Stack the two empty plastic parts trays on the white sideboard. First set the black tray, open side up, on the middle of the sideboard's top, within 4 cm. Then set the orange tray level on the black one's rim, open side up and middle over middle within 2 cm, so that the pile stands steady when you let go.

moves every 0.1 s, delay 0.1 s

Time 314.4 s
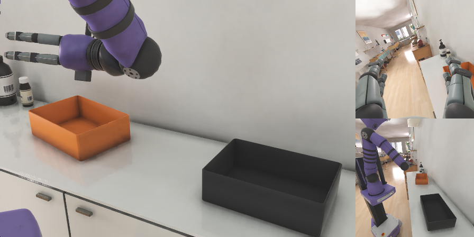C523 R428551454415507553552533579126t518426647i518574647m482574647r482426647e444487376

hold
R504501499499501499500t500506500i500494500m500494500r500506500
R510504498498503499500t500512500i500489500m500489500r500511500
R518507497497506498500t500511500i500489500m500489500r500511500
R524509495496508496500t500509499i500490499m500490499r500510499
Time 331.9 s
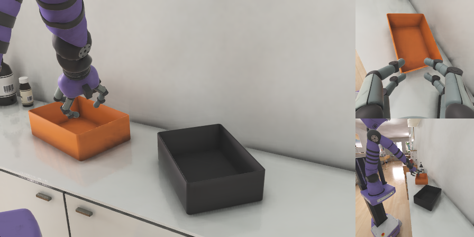C523 R434593486485577562582475551040t518472646i518528646m482528646r482472646e448491385

R470506516501495501500
R477508513500496501500
R482509509
R488508506
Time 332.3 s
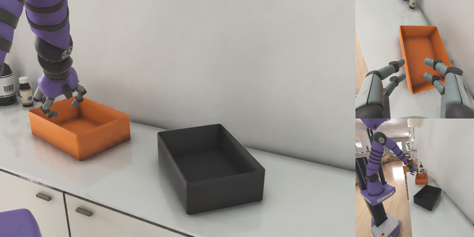C523 R420596494479576561578475557040t518472646i518528646m482528646r482472646e445493394

R494505504
R497503502
hold
hold
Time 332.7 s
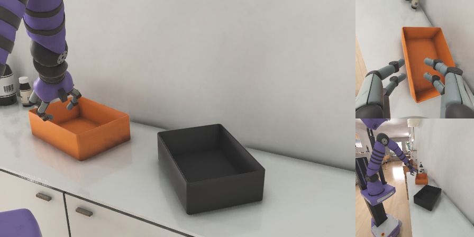C523 R417599496479576561578476557040t518472646i518528646m482528646r482472646e444494398

hold
R497506501t500504500i500496500m500496500r500504500
R495513503501499500500t500510500i500490500m500490500r500510500
R493521507t500503499i500496499m500495499r500504499
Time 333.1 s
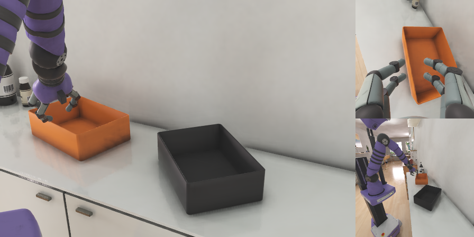C523 R416601496479576561578475558036t518474646i518526646m482526646r482473646e444495399

R490528508t500511497i500483495m500483495r500517495
R489531509t500502501i500498501m500498501r500502501
R490530509i500499502m500498502r500501502
R492524507t500501500i500499500m500498500r500501500
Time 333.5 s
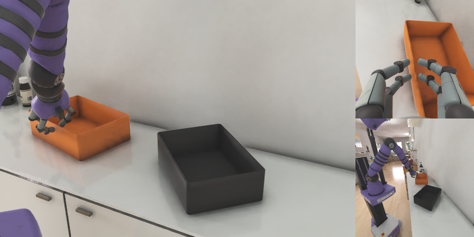C523 R412613500478576562578475558017t518483646i518516645m482516645r482484645e447502410

R493519505t500513495i500482493m500481493r500518493
R495514504t500501500i500500501m500501500r500500501
R496510503
R498505501t500493503i500510504m500511504r500491504
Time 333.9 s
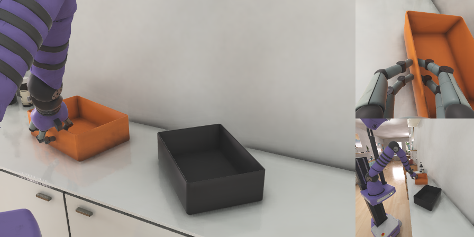C523 R409621502478576562578475558008t518487645i518511645m482511644r482488645e448508418

R498501500i500505501m500505502r500496501
Ri500502500
Rm500499500
Rt500503500i500496500m500496500r500503500
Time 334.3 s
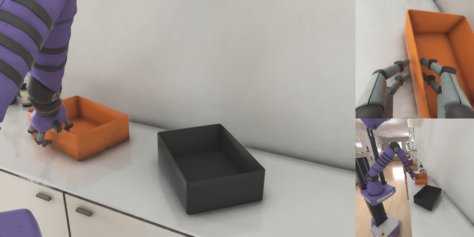C523 R408622502478576562578475558019t518483647i518518647m482518647r482482647e448509419

Rt500505500i500494500m500494500r500505500
Rt500505500m500494500r500505500
Rt500505500i500494500m500494500r500506500
R501500500t500505500i500494500m500494500r500506500
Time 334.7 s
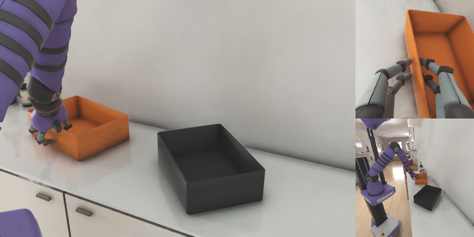C523 R408622502478576562578475558009t518488647i518513647m482513647r482487647e448509419

Rt500505500i500494500m500494500r500506500
Rt500503500i500494500m500494500r500503500
Rt500505498i500491496m500491496r500509496
Rt500515492i500477487m500478487r500523487
Rt500524485i500466477m500467477r500535477
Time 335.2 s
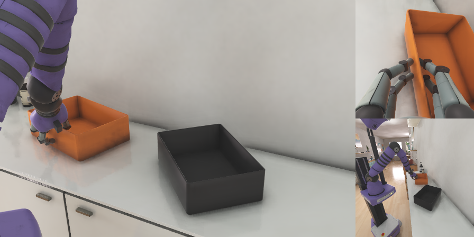C523 R409622502478576562578475558001t518491647i518508648m482508648r482490647e448509419

R500499499t500525484i500465475m500465475r500536475
R500493500t500524485r500535476
R500486500t500523486i500465475r500534477
R500478500500501500500
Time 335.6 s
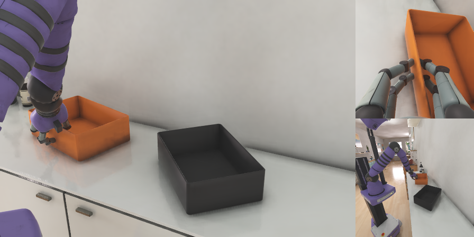C523 R409621502478576561578476558000t518494645i518507647m482506646r482492646e447508418

R502471498500502500500
R505464496501503499500
R509460492501504499500
R521461487501505499500
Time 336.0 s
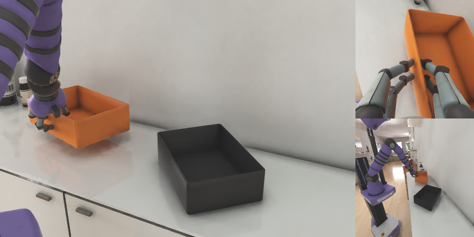C523 R409609502479576562579476556000t518494645i518507647m482506646r482492646e442500410

R533464482501507500500
R539470478500508500500
R541478476500508499500
R543486474500508499500
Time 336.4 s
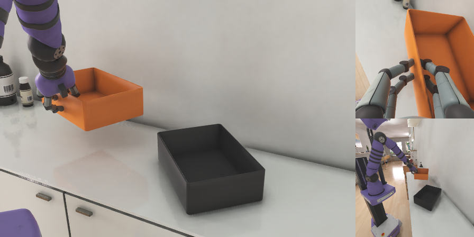C523 R422594494486576564584476548000t518494645i518507647m482506646r482492646e439490393

R545492473501509500500
R545496472501509500500
R544498473500509499500
R544499473500509499500
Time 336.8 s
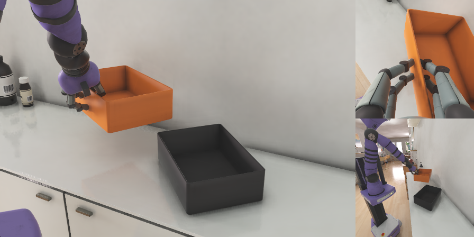C523 R442590482494576565590476536000t518494645i518507647m482506646r482492646e444488379

R545499473500509499500t500522487i500464474
R546499472500509499500
R545500472500508499500
R545501473500507499500
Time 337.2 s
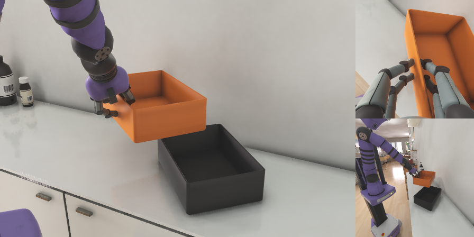C523 R463590470503576565594476523000t518494645i518507647m482506646r482492646e448487368

R544501474501507499500
R540502476501506499500
R536505478500505499500
R529507482
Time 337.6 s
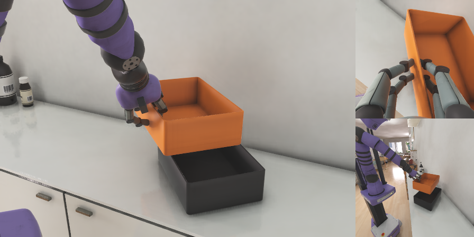C523 R482590459510576565596476514000t518494645i518507647m482506646r482492646e453490358

R522508487500502499500
R514509492
R507509496
R502505498
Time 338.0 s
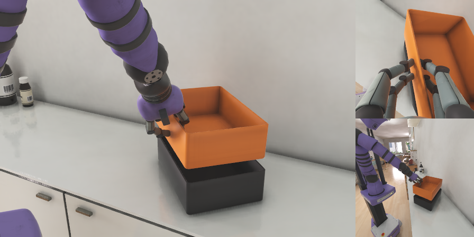C523 R492594453512576564596476511000t518494645i518507647m482506646r482492646e459493355

hold
R499499500
hold
R500500500
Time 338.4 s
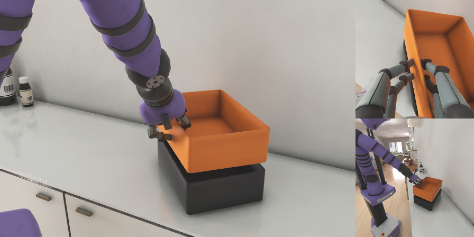C523 R493596453512576564596475511000t518494645i518507647m482506646r482492646e461494355

R499503501
R499507501501500498500
R499510501501500497500
R499510501
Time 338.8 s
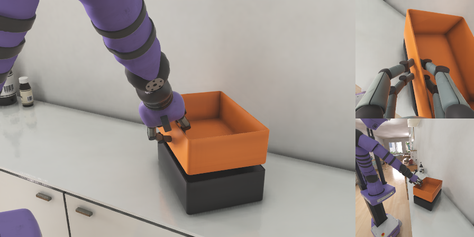C523 R493598453513576564596475510000t518494645i518507647m482506646r482492646e462495355

R499508501500501498500i500463473m500465475r500534478
R499506500
hold
hold
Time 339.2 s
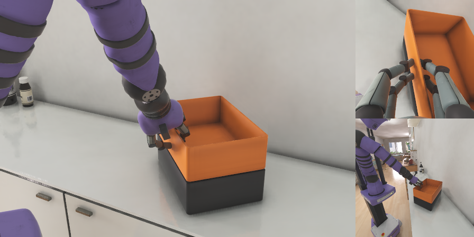C523 R492602453515575564596473509000t518494645i518507647m482506646r482492646e465496356

hold
hold
R500500500
hold
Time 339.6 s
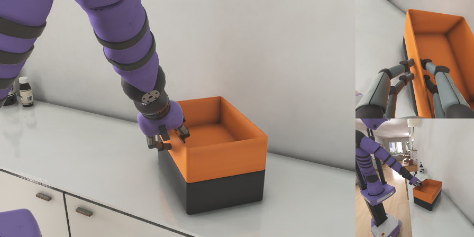C523 R492602453515575564596473509000t518494645i518507647m482506646r482492646e465496356

R500499501500499500500t500511495i500479489m500481490r500518491
Rt500499500i500499500m500499500r500501500
R500498500i500501500m500501500r500499500
Rt500499500i500501500m500501500r500499500
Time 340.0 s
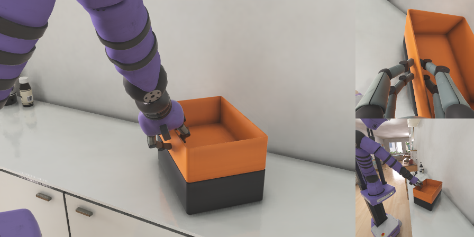C523 R493602453514575564596473510000t518493646i518508647m482507647r482491646e466497356

Rt500499499i500501499m500501499r500499499
Rt500498499i500501499m500502499r500498499
Rt500490500i500510499m500511499r500491500
R500500499t500485501i500516499m500516499r500486500
